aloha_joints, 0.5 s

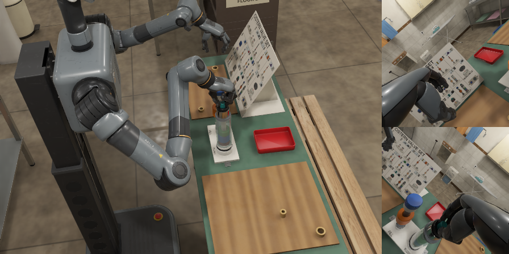R joints 35 31 -51 129 17 -100 63, 479 -9 262, 0 1 -100, 99 15 0, 12, tips 17 31 124, 25 60 125, 6 59 124, -14 43 56. L joints 1 46 4 127 44 -82 14, 515 334 252, 0 0 -100, -98 19 0, 50, tips 17 -13 124, 27 -80 125, 6 -80 125, -13 -41 66. Torso joints 778. Base. Camera 283 -1166 1310, 4 71 -70, 99 -14 -8
[0.018, 0.797, 0.066, 2.211, 0.777, -1.429, 0.243, 0.53, 0.017, -0.013, 0.124, 0.027, -0.080, 0.125, 0.006, -0.080, 0.125, -0.013, -0.041, 0.066, 0.619, 0.546, -0.894, 2.255, 0.304, -1.737, 1.092, 0.13, 0.017, 0.031, 0.124, 0.025, 0.060, 0.125, 0.006, 0.059, 0.124, -0.014, 0.043, 0.056, 0.778, 0.000, 0.000, 0.000]

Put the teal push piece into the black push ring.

[0.020, 0.798, 0.064, 2.209, 0.776, -1.429, 0.243, 0.53, 0.017, -0.013, 0.124, 0.026, -0.081, 0.125, 0.006, -0.080, 0.125, -0.013, -0.040, 0.066, 0.608, 0.549, -0.906, 2.245, 0.290, -1.717, 1.093, 0.00, 0.019, 0.041, 0.122, 0.024, 0.052, 0.123, 0.006, 0.056, 0.123, -0.013, 0.043, 0.056, 0.778, 0.000, 0.000, 0.000]
